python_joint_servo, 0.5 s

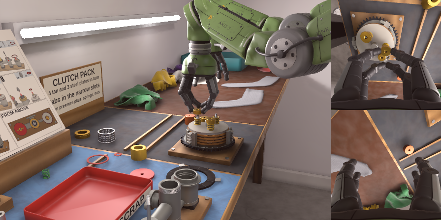R joints 23 -31 81 62 123 144 49, 416 -337 141, 0 0 -100, 63 78 0, 126, tips 18 -74 147, 18 74 146, -18 74 146, -18 -74 147. L joints -41 -11 62 59 55 -141 -91, 401 -79 116, 0 0 -100, 99 -11 0, 18, tips 18 16 146, 18 -18 147, -18 -7 143, -18 6 142. Torso joints 777. Base. Camera 247 833 391, 25 -92 -29, -96 -26 -1
right.servo_j([0.393, -0.550, 1.411, 1.077, 2.146, 2.515, 0.862])
right.gripper.move(0.126)
right.move_thumb(0.018, -0.074, 0.147)
right.move_index(0.018, 0.074, 0.146)
right.move_middle(-0.018, 0.074, 0.146)
right.move_ring(-0.018, -0.074, 0.147)
left.servo_j([-0.713, -0.186, 1.076, 1.023, 0.956, -2.466, -1.585])
left.gripper.move(0.018)
left.move_thumb(0.018, 0.016, 0.146)
left.move_index(0.018, -0.018, 0.147)
left.move_middle(-0.018, -0.007, 0.143)
left.move_ring(-0.018, 0.006, 0.142)
torso.move(0.777)
base.move(0.000, 0.000, 0.000)

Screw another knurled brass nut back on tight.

right.servo_j([0.392, -0.550, 1.412, 1.078, 2.146, 2.516, 0.862])
right.move_middle(-0.018, 0.073, 0.147)
left.servo_j([-0.560, -0.260, 1.109, 1.100, 1.034, -2.427, -1.643])
left.gripper.move(0.003)
left.move_thumb(0.018, 0.007, 0.142)
left.move_index(0.018, -0.004, 0.141)
left.move_middle(-0.018, -0.003, 0.141)
left.move_ring(-0.018, 0.003, 0.141)
